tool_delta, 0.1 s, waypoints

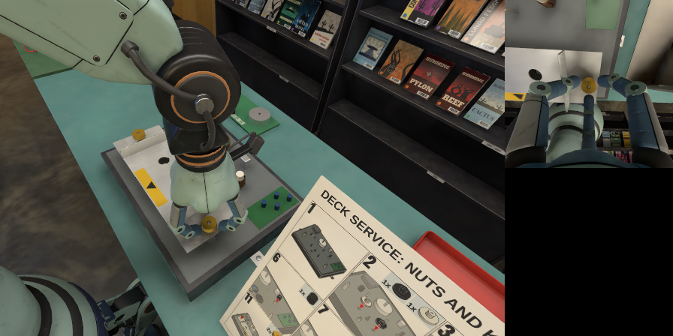R -46 380 223, 0 100 0, 21 0 -98, 31, tips 0 -24 146, 21 12 146, -20 12 146. Base. Camera 1295, 5 75 66, 100 -6 0

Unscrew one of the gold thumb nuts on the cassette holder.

R500500500500500582499t500500500i500499500m500500500 B500500500
